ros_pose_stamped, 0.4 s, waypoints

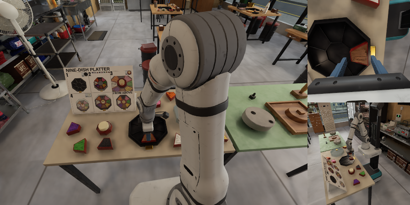R 393 114 873, 0 0 -100, -100 4 0, 65. Base. Camera 4 138 1486, 70 -10 -70, -14 -99 0
pose: {position: {x: 0.3934, y: 0.1144, z: 0.8728}, orientation: {x: 0.692, y: -0.721, z: -0.001, w: 0.000}}
gripper: {position: 0.0652}
base: {forward: 0.0000, left: 0.0000, turn_left: 0.000}

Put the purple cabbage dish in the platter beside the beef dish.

pose: {position: {x: 0.4343, y: 0.2536, z: 0.8940}, orientation: {x: 0.826, y: -0.563, z: -0.001, w: 0.001}}
gripper: {position: 0.0742}
